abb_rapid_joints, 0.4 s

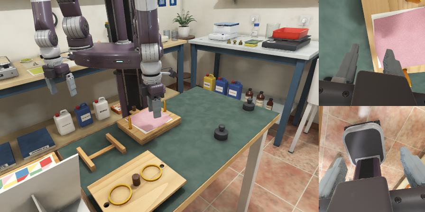R joints -14 9 38 116 0 17 14, 330 -122 159, 0 0 -100, 0 -100 0, 94. L joints 21 47 -10 136 -1 6 -72, 346 300 117, 0 0 -100, -78 -63 0, 44. Torso joints 771. Base. Camera 955 521 490, -83 -28 -48, -29 96 -5
T_ROB_R: MoveAbsJ [-13.9,9.1,38.1,116.3,0.1,16.5,13.9], vmax, fine, tool0;
T_ROB_R: g_MoveTo 94.0;
T_ROB_L: MoveAbsJ [21.4,47.0,-9.5,136.4,-0.6,6.0,-71.9], vmax, fine, tool0;
T_ROB_L: g_MoveTo 44.5;
Set_torso [770.9];
Set_base [0.0,0.0,0.0];

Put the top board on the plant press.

T_ROB_R: MoveAbsJ [-14.6,8.2,38.2,117.3,-0.5,16.1,15.0], vmax, fine, tool0;
T_ROB_L: MoveAbsJ [22.0,46.5,-9.4,137.2,0.7,5.4,-73.9], vmax, fine, tool0;
Set_base [51.0,-29.5,0.0];
